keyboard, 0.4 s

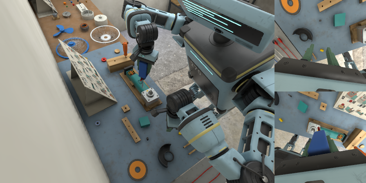R 51 590 574, 0 100 0, -89 0 45, 42. L 166 694 320, 0 100 0, 9 0 100, 42. Base. Camera 861, 2 81 59, 100 -3 0

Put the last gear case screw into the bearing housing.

R> d7 f16 s5 x10
